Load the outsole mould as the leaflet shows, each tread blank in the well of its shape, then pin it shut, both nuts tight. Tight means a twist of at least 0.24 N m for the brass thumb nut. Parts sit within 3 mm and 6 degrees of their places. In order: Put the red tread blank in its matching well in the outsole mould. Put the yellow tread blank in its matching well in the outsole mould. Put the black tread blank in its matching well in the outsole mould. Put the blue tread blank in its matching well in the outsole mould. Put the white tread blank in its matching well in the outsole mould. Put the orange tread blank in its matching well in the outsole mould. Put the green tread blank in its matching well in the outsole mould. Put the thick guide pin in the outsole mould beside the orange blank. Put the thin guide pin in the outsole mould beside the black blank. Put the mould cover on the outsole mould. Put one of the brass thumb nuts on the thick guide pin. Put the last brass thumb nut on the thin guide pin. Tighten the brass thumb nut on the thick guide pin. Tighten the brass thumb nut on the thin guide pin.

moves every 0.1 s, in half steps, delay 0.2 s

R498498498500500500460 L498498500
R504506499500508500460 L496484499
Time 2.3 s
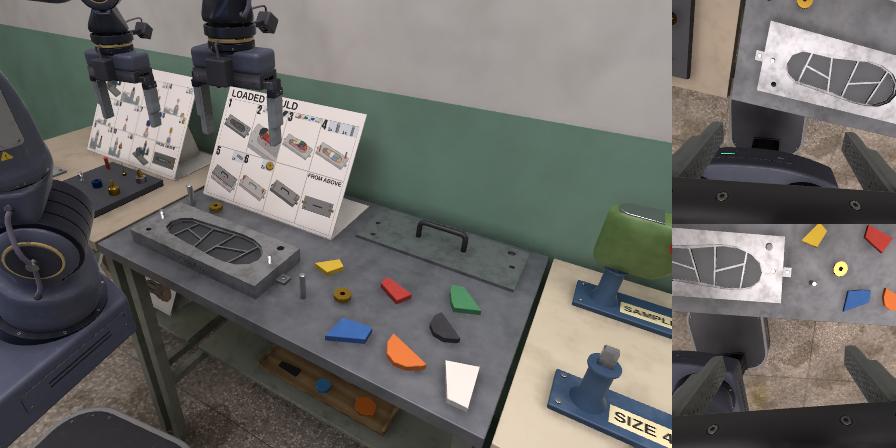C532 R462563414500600500592500461110e403500362 L398574463500600500592500461110e323504443

R516520500500518500460 L496462499
R532538503500534500500 L496432499
R546552507500548500500 L498408498
R555562508500558498460 L498394498
R561568511500562498463 L499394496
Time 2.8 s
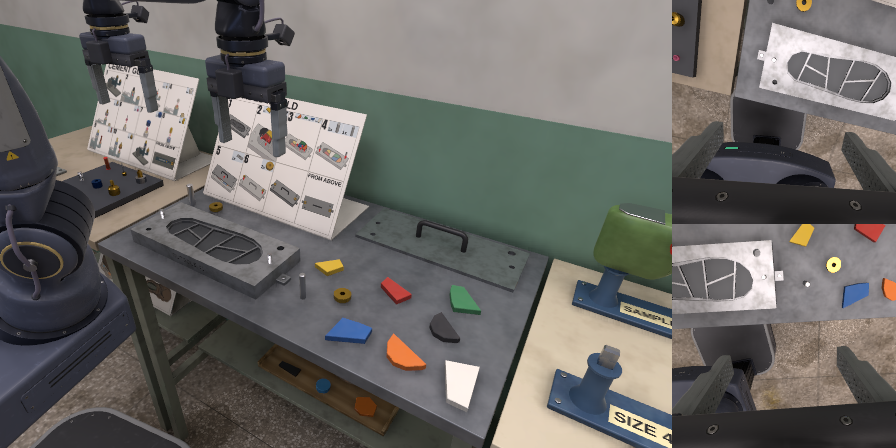C532 R467568414499600500584500445089e407500363 L398564464500600500592500461110e323504442

R565572509500566498500 L497410495
R566570507500566498500 L497436495
R568572506500566498500 L496460497
R568572506502566498500
R566568505502564498500
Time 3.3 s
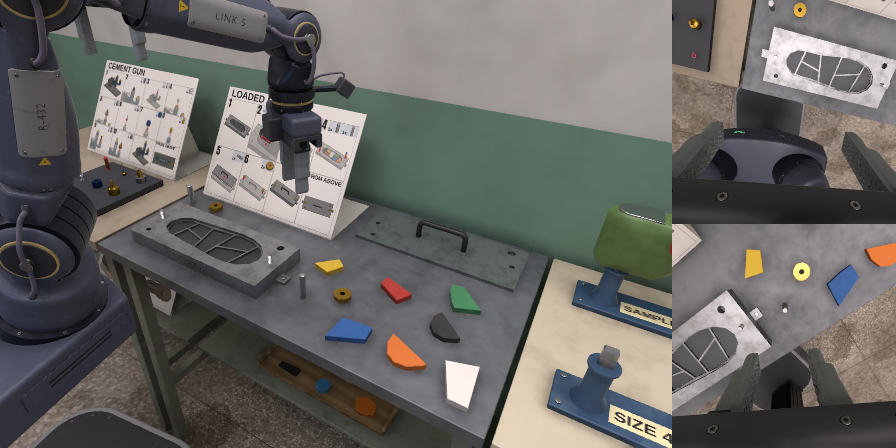C532 R484587417500600499541500409045e425504367 L398543463500600500592500461110e325504441

R566568505500566498500
R564568505500566500500
R564568507500566500500
R564568507500564498500e566548522
R564568507500564498500e563552523
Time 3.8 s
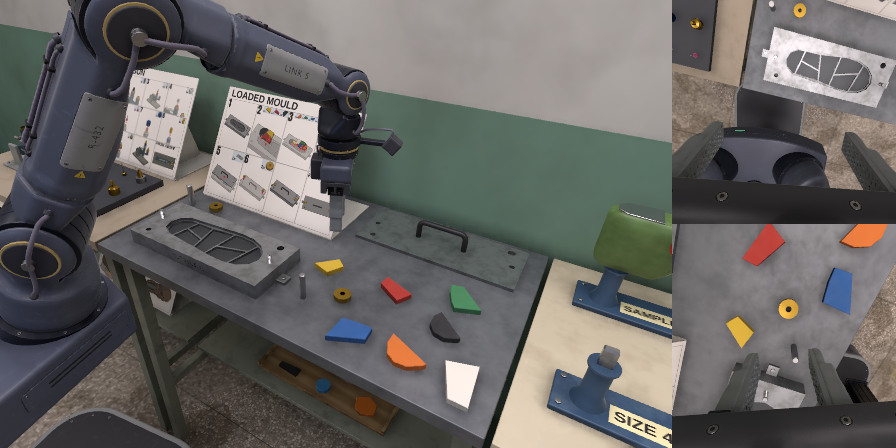C532 R501606418499600500483500401045e445513372 L398542463500600500592500461110e326504441

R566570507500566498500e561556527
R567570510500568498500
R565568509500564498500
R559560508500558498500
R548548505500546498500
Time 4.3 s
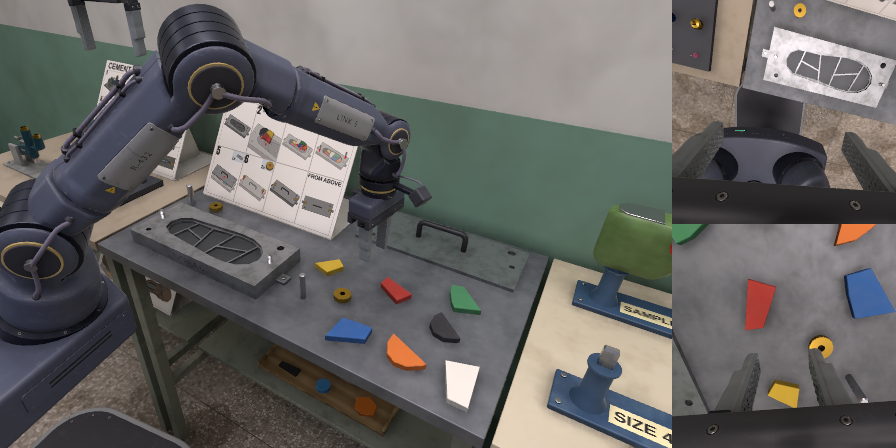C532 R519624421499600500431499427045e461527380 L398542463500600500592500461110e326504441

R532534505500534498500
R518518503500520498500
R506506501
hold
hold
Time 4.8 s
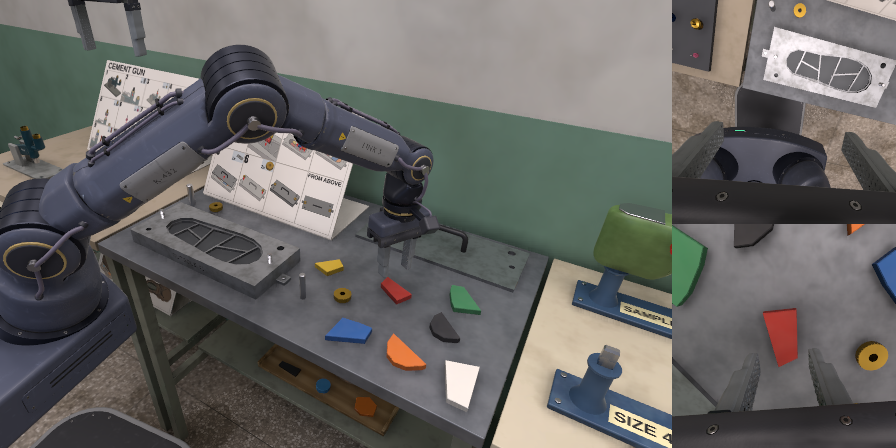C532 R528634422500600500412500453045e469538386 L398542463500600500592500461110e326504441

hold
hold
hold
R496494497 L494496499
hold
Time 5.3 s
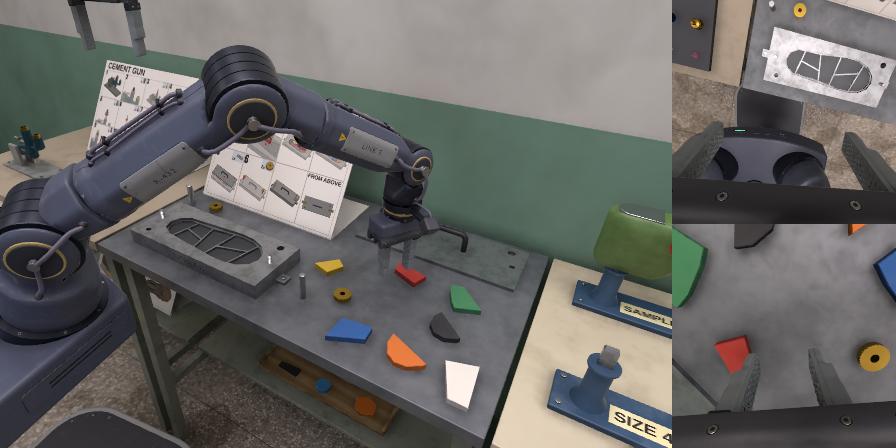C532 R528634422500600500412500452045e469538386 L398542463500600500592500461110e326504441

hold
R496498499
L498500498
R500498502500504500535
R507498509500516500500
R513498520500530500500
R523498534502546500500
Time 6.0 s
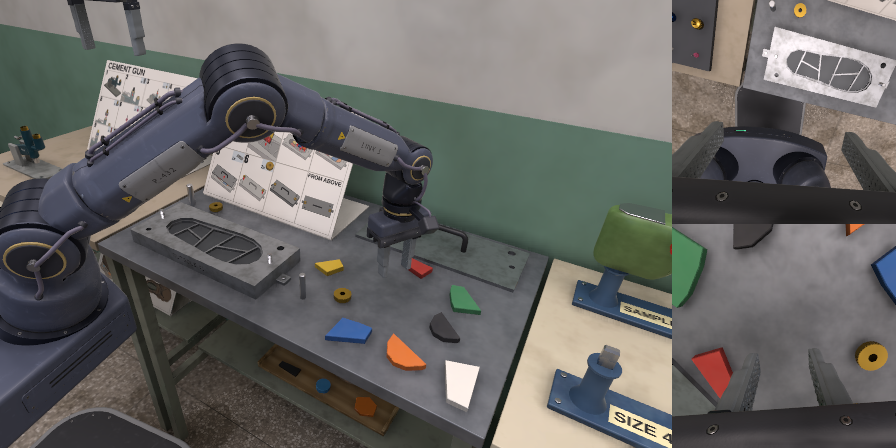C532 R528634422500600500412500453045e469538386 L398541463500600500592500461110e326504441

R530498543502558500500
R538498548500570498500
R541498550500574498500
R538498548500568500500
R533500541500560500500
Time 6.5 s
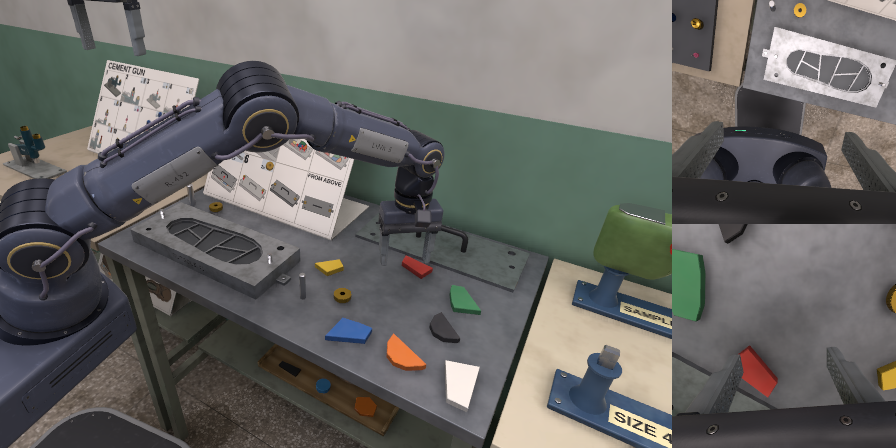C532 R535634431500600500400500494080e472545395 L398541463500600500592500461110e326504441

R524498532500546498500
R515498520500530498500
R505496509500514500500
R500498502500504500500
hold
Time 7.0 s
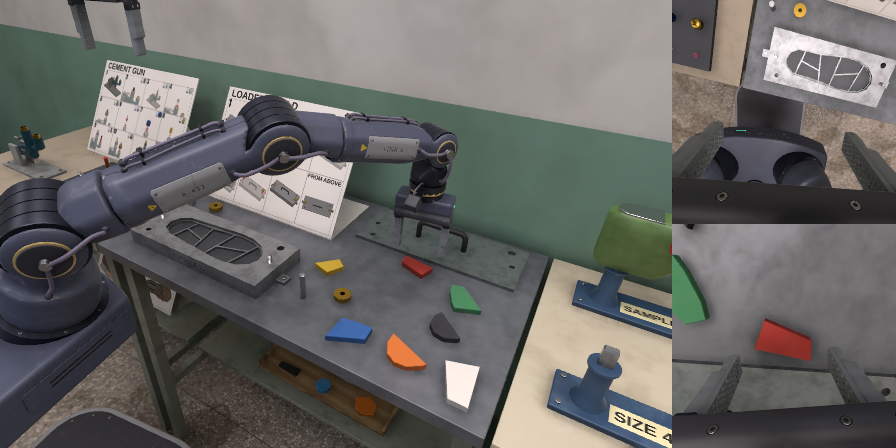C532 R543634440500600500409500541080e474559406 L398541463500600500592500461110e326504441

hold
R498522498
R497544495
R497552495
R498540498
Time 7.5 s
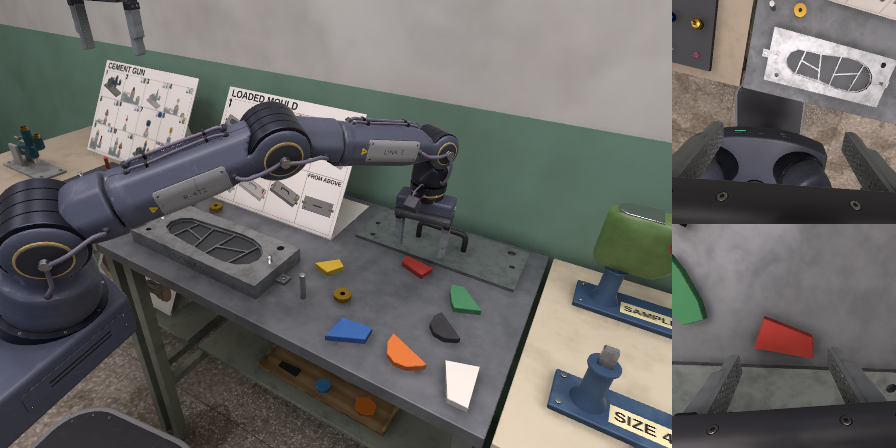C532 R544637441500600500410500543080e475561406 L398541463500600500592500461110e326504441

R498524500
R498506500
hold
R498496500500498500460
R498498500500498500460
R496498499500500500460
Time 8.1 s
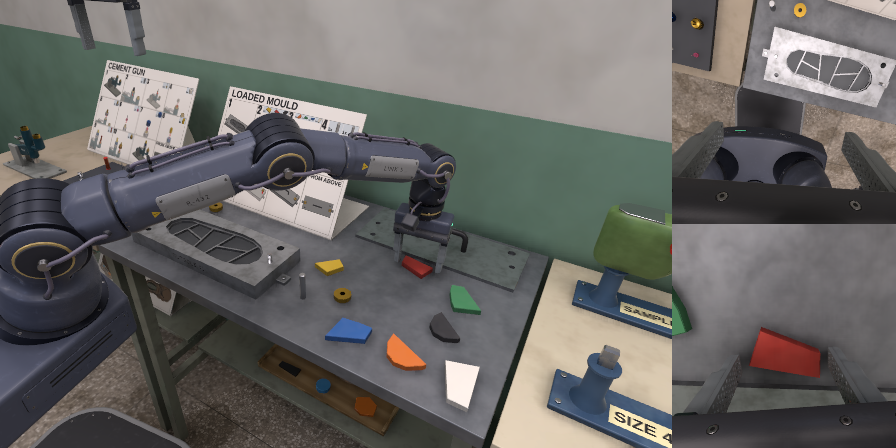C532 R544645440500600500409500543080e476565407 L398541463500600500592500461110e326504441

R496498497
hold
R498498498500500498460
R498498500500500498490
R498498500500500500490
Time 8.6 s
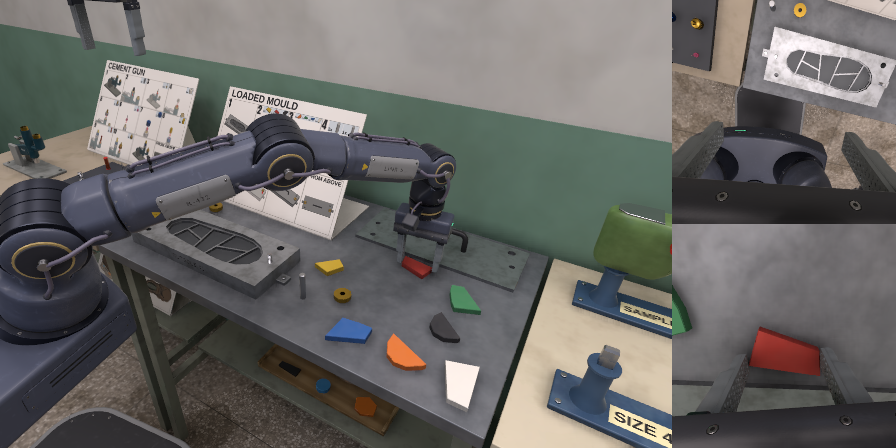C532 R544645440500600500409500542066e476566407 L398541463500600500592500461110e326504441

R498498500500500500490
hold
hold
hold
hold
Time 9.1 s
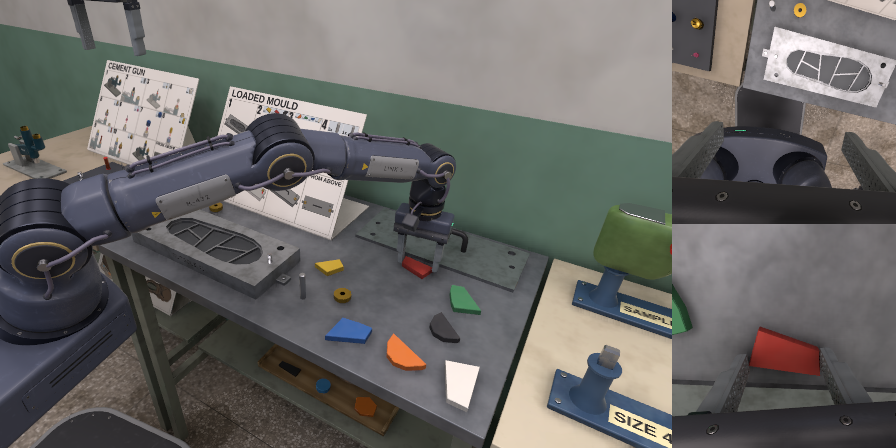C532 R544645441500600500409500542065e476565407 L398541463500600500592500461110e326504441

R488476502500498500500e499482492
R477454507500494500500
R458444510500482500500
R440454512500466500500
R430466512500454500500
R424476511500448500500
